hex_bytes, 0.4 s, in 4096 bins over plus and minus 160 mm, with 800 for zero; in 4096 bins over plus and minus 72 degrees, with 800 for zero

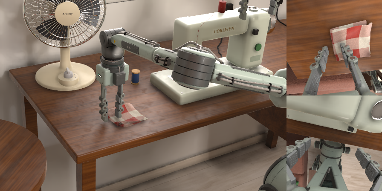R 401 502 1497, 0 100 0, 86 0 52, 116. L -56 743 1244, 0 100 0, 83 0 57, 35. Camera 1533, 3 48 88, 100 -5 0

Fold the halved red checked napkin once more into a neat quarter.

8008018008008008000008028348727FC7FD800D82
